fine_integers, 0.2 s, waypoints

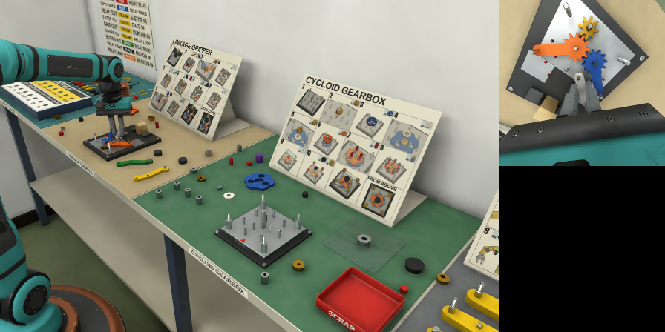R 593 64 881, 0 0 -100, -52 86 0, 15. Base. Camera -370 -927 1498, 77 39 -50, 45 -89 0
59260,6360,88099,-8403,30249,18,1484,0,0,0

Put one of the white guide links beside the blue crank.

59258,6356,88024,-8273,30285,-35,1884,-1,0,0
